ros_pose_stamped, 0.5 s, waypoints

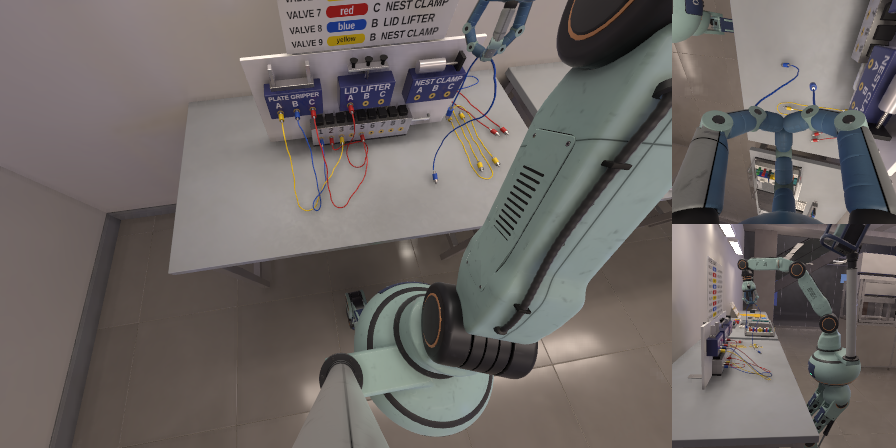R 464 -178 359, -21 -1 -98, 88 -45 -18, 0, tips 0 -9 134, 8 3 132, -6 3 133. Base. Head -9 68. Camera 28 201 661, 37 -6 -93, -16 -99 0
pose: {position: {x: 0.4644, y: -0.1776, z: 0.3589}, orientation: {x: -0.846, y: -0.523, z: 0.092, w: 0.049}}
gripper: {position: 0.0003}
thumb: {thumb_x: 0.0000, thumb_y: -0.0087, thumb_z: 0.1336}
index: {index_x: 0.0076, index_y: 0.0033, index_z: 0.1320}
middle: {middle_x: -0.0065, middle_y: 0.0035, middle_z: 0.1332}
base: {forward: 0.0000, left: 0.0000, turn_left: 0.000}
head: {pan: -0.160, tilt: 1.189}

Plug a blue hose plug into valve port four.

pose: {position: {x: 0.4869, y: -0.1428, z: 0.3912}, orientation: {x: -0.907, y: -0.407, z: 0.085, w: 0.059}}
gripper: {position: 0.0000}
thumb: {thumb_x: 0.0000, thumb_y: -0.0009, thumb_z: 0.1280}
index: {index_x: -0.0022, index_y: -0.0010, index_z: 0.1258}
middle: {middle_x: 0.0034, middle_y: -0.0021, middle_z: 0.1259}
base: {forward: -0.0002, left: 0.0000, turn_left: 0.000}
head: {pan: -0.148, tilt: 1.184}
